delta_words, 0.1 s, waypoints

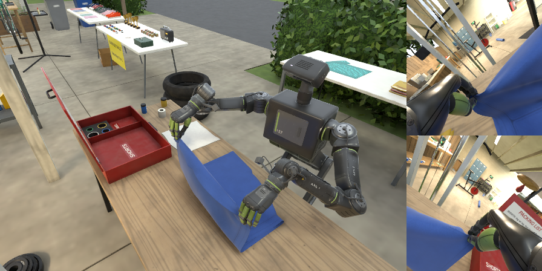R -107 621 866, -25 95 -17, -77 -30 -56, 0, tips 17 40 125, 22 55 127, 9 52 126, -13 47 121, -28 49 110. L 150 734 536, -24 96 -17, 77 30 56, 0, tips 12 -51 119, 21 -57 126, 4 -59 126, -12 -50 122, -28 -52 109. Base. Camera 890, 0 58 81, 100 0 0

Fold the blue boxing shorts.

R left 20 near 30 cw 3t504544473i496471485m496487493r500500500l500501500 L left 20 near 25 cw 2t508473483i498525488m501514493r500500500l500499500 B470505493
